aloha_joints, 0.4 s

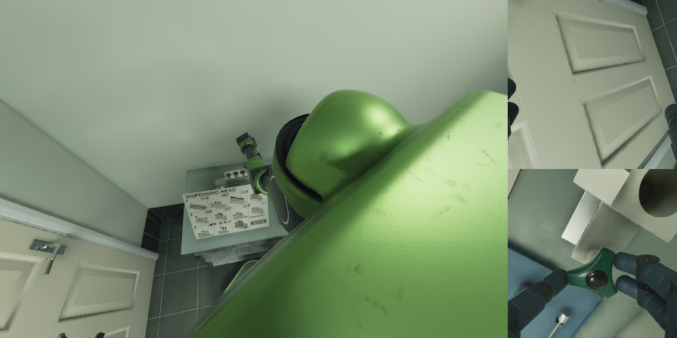R joints 36 30 48 -24 -110 -36, 449 -546 119, 0 -1 -100, 100 -3 0, 40, tips 0 -29 145, 12 26 146, -12 28 146. L joints 36 -13 114 2 -96 -20, 427 421 208, 68 18 -71, -68 -18 -71, 126, tips 0 75 145, 12 -74 147, -12 -74 147. Torso joints 838. Base. Head -52 55. Camera 77 -59 1014, 35 -45 -82, -79 -61 0
[0.624, -0.224, 1.991, 0.033, -1.683, -0.357, 1.00, 0.000, 0.075, 0.145, 0.012, -0.074, 0.147, -0.012, -0.074, 0.147, 0.636, 0.522, 0.831, -0.412, -1.923, -0.633, 0.31, 0.000, -0.029, 0.145, 0.012, 0.026, 0.146, -0.012, 0.028, 0.146, 0.838, 0.000, 0.000, 0.000, -0.909, 0.959]

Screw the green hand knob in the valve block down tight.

[0.624, -0.224, 1.991, 0.033, -1.683, -0.357, 1.00, 0.000, 0.075, 0.145, 0.012, -0.074, 0.147, -0.012, -0.074, 0.147, 0.636, 0.523, 0.828, -0.412, -1.921, -0.634, 0.43, 0.000, -0.037, 0.145, 0.012, 0.035, 0.146, -0.012, 0.035, 0.146, 0.838, 0.000, 0.000, 0.000, -0.907, 0.959]
